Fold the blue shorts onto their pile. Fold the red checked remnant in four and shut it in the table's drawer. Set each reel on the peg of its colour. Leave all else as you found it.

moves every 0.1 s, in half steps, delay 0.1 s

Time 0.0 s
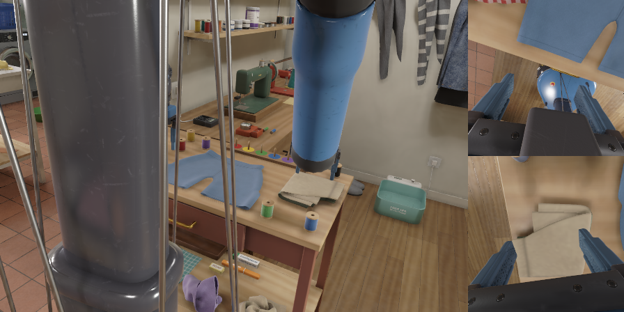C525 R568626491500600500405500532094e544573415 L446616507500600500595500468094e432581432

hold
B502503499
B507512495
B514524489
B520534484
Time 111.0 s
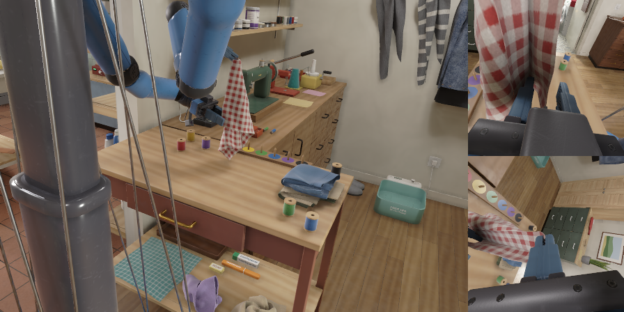C525 R502552552578556529549417527002e477551465 L498603539579526445443500418036e420557504

L501500498500500500464
hold
hold
L500498500
hold
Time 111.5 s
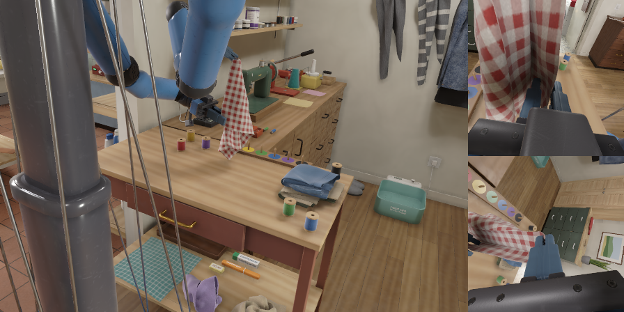C525 R502552552578556529549417527002e477551465 L498603539579526445443500418011e420557504

hold
hold
hold
hold
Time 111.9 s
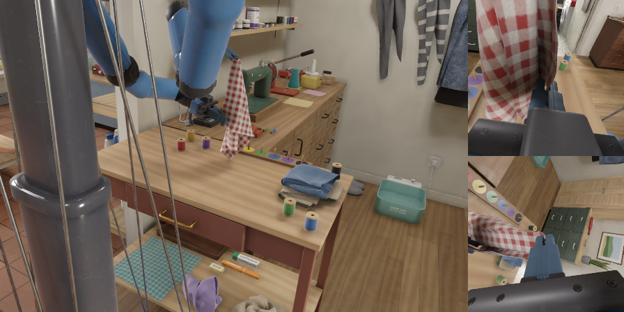C525 R502552552578556529549417527002e477551465 L498603539579526445443500418006e420557505

hold
hold
hold
hold
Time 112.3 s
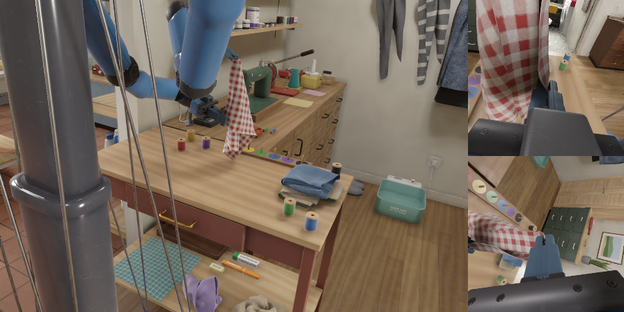C525 R502552552578556529549417527002e477551465 L498603539579526445443500418006e420557504

hold
hold
hold
hold
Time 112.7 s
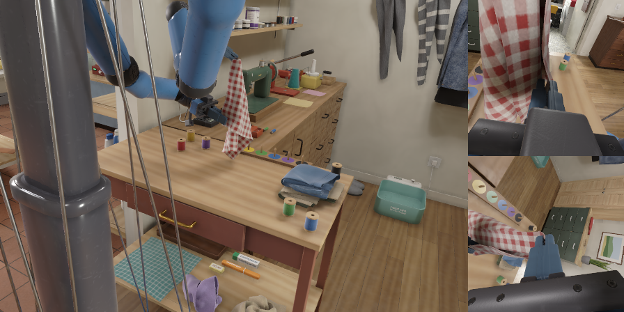C525 R502552552578556529549417527002e477551465 L498603539579526445443500418006e420557504

hold
hold
hold
hold
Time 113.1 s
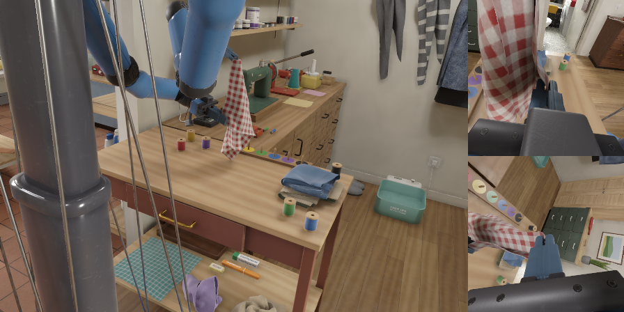C525 R502552552578556529549417527002e477551465 L498603539579526445443500418006e420557504

hold
hold
hold
hold
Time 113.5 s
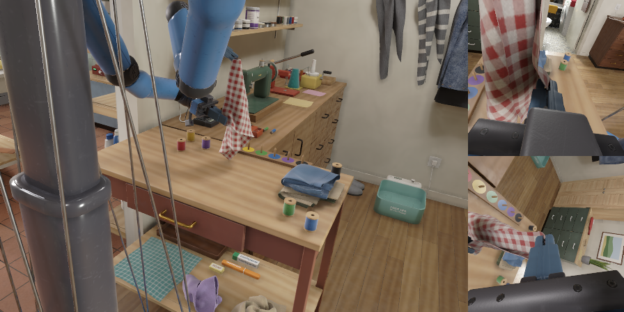C525 R502552552578556529549417527002e477551465 L498603539579526445443500418006e420557504

hold
hold
hold
hold
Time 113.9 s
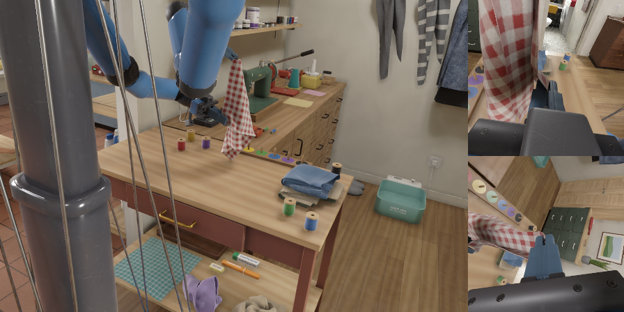C525 R502552552578556529549417527002e477551465 L498603539579526445443500418006e420557504

hold
hold
hold
hold
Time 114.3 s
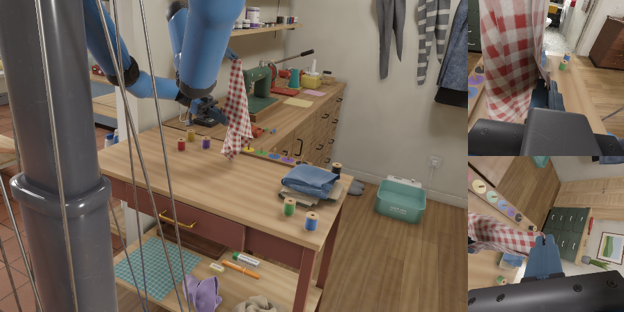C525 R502552552578556529549417527002e477551465 L498603539579526445443500418006e420557504

hold
hold
hold
hold
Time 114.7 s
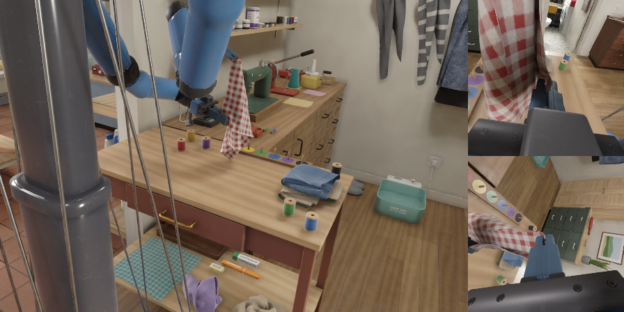C525 R502552552578556529549417527002e477551465 L498603539579526445443500418006e420557504

hold
hold
hold
hold
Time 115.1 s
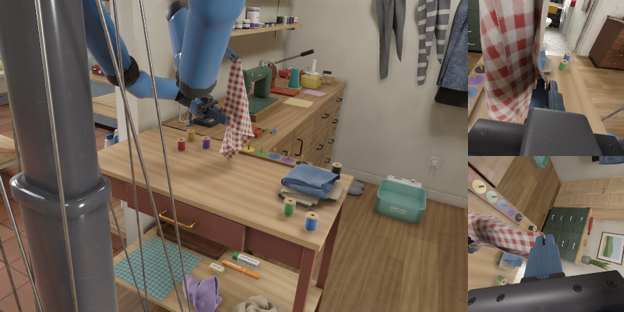C525 R502552552578556529549417527002e477551465 L498603539579526445443500418006e420557504

R499500502501500503500 L490496499499496504500
R497500503502500505500 L480492497496492505500
R495500507504498508500 L470488494494490506500
R493502508505498510500 L464486494492488510500
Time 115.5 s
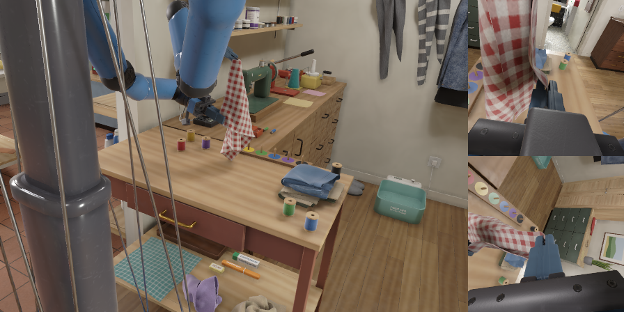C525 R501552553577557529551418527002e477551465 L495602539581527448446497416006e417560501

R495504509505498510500 L460484492493486513500
R494504511507498511500 L458482492492486512500
R494504511507498511500 L458482493492484510500
R494502511506498513500 L460480492492484510500
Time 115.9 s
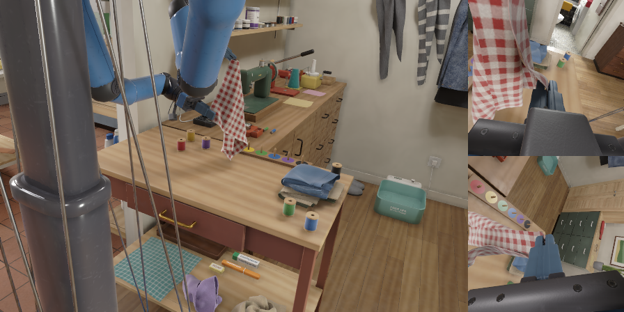C525 R500553555571562533557421524002e478551466 L486599537583532455457488411006e410566491

R494504511506498513500 L462478493492484510500
R494504511507498511500 L462476495492482510500
R492504510506498513500 L460472494494480511500
R492504512506498513500 L460470494495480509500
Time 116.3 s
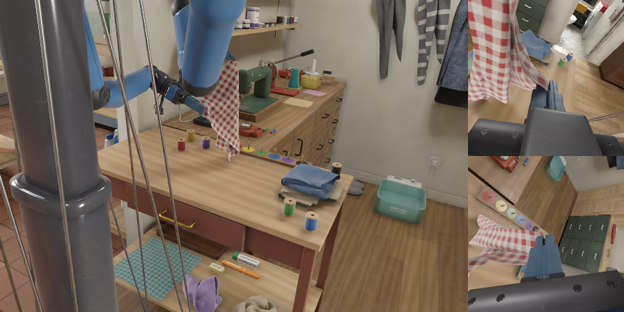C525 R499554558564567538565427521002e479551467 L476593536586538467473479406006e404570478

R492504512506498513500 L462468495493480508500
R493506513508498513500 L462466495493480508500
R493506513507498515500 L464464494495480509500
R493506513505498515500 L466464494495480509500
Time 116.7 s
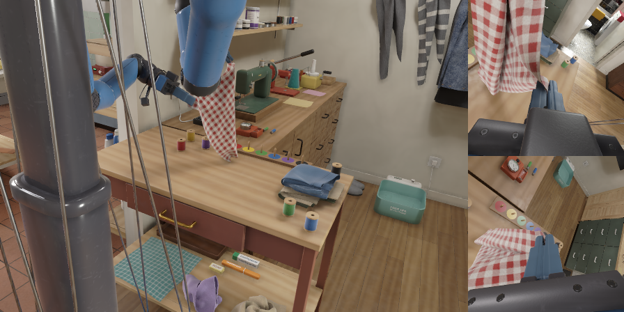C525 R497555560557571542571432518002e480550467 L469586535588542477488474404006e401571472

R494504511506498513500 L472466496495480509500
R494504511506498513500 L476468496495482509500
R495504509504500514500 L480470497495482509500
R495504509502500513500 L484470497495482507500
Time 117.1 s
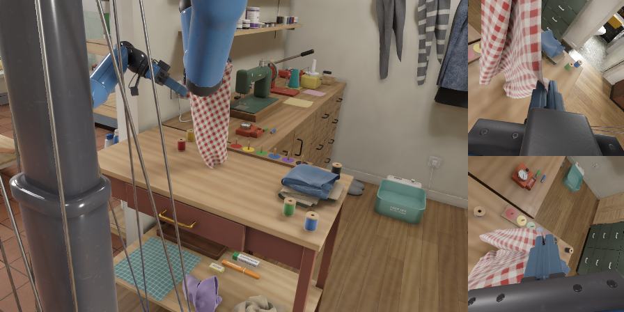C525 R496557563548575545578440516002e482550468 L462578534587548490506470405006e399572464

R495504509502500513500 L486468497495482507500
R495502509504500514500 L486468497495482507500
R495502509504500514500 L485468499497482508500
R497502508501500515500 L486468497497482508500
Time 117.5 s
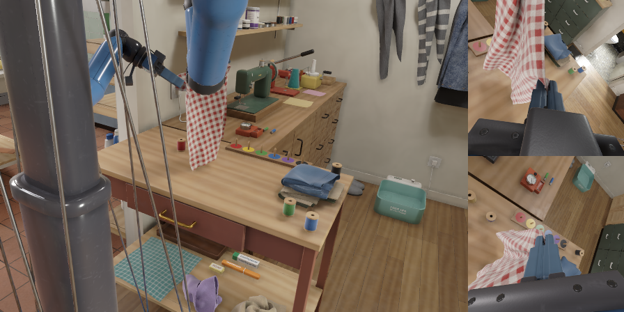C525 R494558565541579547584448515002e483550469 L459571533585553501521468408006e398572461

R497504508501500515500 L488468498497482508500
R495504507502500513500 L488470498495484507500
R497504508500500513500 L490470499495486507500
R498502506500498513500 L490472499498486506500
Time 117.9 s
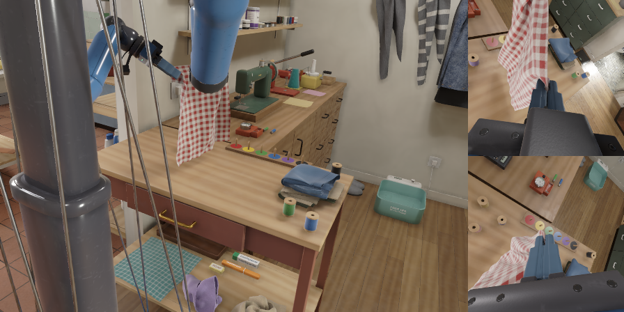C525 R493558567533582547588456515002e484549470 L456565533581557509533467412006e398572460

R498502506500498511500 L492476499498486506500
R498502506501500509500 L492480497498488506500
R499500504500500506500 L492484497499492504500
R499500502501500504500 L494488498499494502500
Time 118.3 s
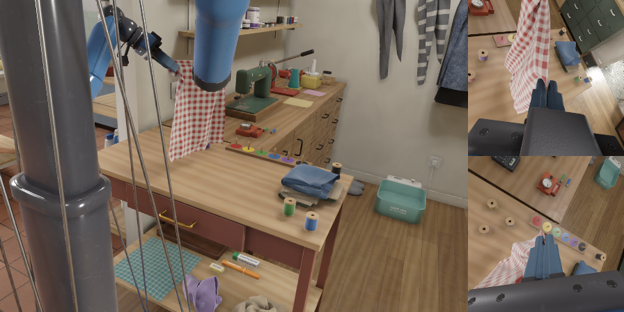C525 R493559568526584547592463516002e486548471 L455560533578561516543467416006e398572460

hold
hold
hold
hold
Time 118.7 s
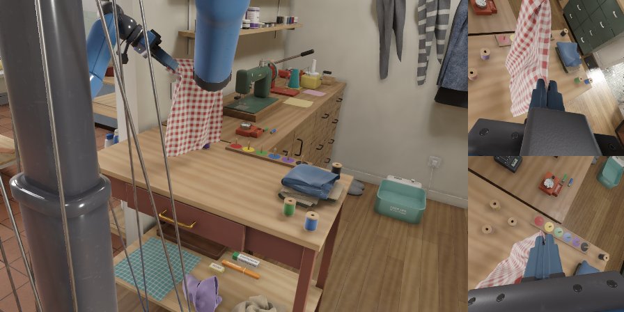C525 R493559568524585547592465516002e486548471 L454559533577561517545467417006e398572461

hold
hold
hold
hold
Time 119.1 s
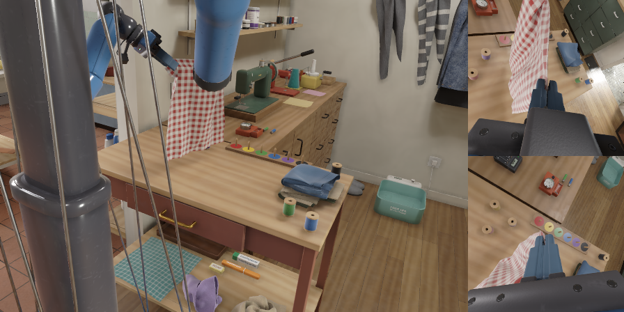C525 R493559568524585547592465516002e486548471 L454559533577562518545467417006e398572460

hold
hold
hold
R500500500
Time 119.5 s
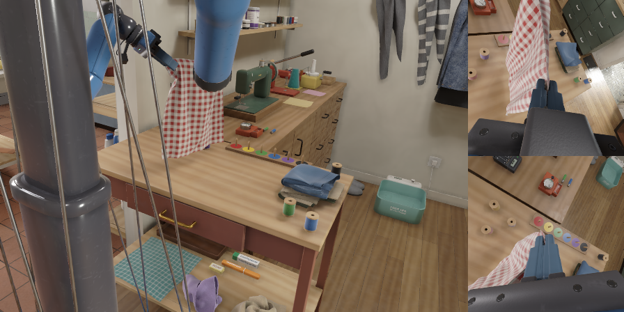C525 R493559568525585547592464516002e487548471 L454559533577561517545467417006e398572461

hold
hold
hold
hold
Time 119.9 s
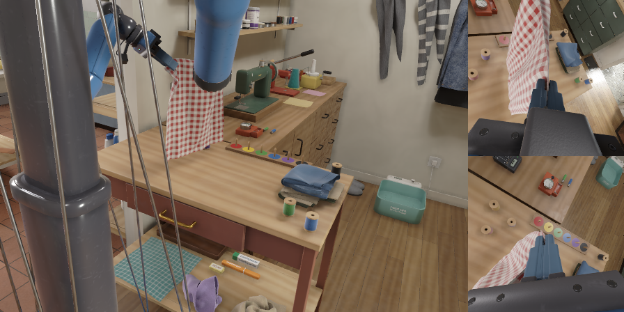C525 R493559568525585547592464516002e487548471 L454559533578561515543466417006e398572460

hold
hold
hold
hold
